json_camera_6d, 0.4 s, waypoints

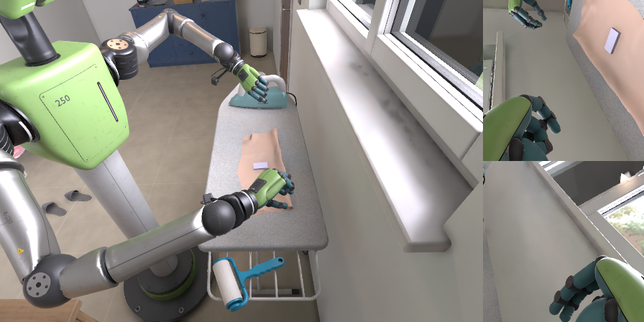R 120 79 671, 73 31 61, 34 -94 8, 24, tips 11 9 125, 23 49 124, 6 49 123, -10 43 56, -22 42 51. L 93 -241 960, 79 38 49, -13 -67 73, 27, tips 17 -18 107, 17 -76 108, 7 -43 74, -10 -41 66, -21 -39 60. Camera 1547, -8 -72 -69
{"right": {"position": [0.120, 0.079, 0.671], "rotation": [-0.593, -0.152, 0.791, 0.341, -0.937, 0.075], "gripper": 0.024, "thumb": [0.011, 0.009, 0.125], "index": [0.023, 0.049, 0.124], "middle": [0.006, 0.049, 0.123], "ring": [-0.010, 0.043, 0.056], "little": [-0.022, 0.042, 0.051]}, "left": {"position": [0.093, -0.241, 0.960], "rotation": [-0.602, 0.636, 0.483, -0.126, -0.673, 0.729], "gripper": 0.027, "thumb": [0.017, -0.018, 0.107], "index": [0.017, -0.076, 0.108], "middle": [0.007, -0.043, 0.074], "ring": [-0.010, -0.041, 0.066], "little": [-0.021, -0.039, 0.060]}}

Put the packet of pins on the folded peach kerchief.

{"done": true}
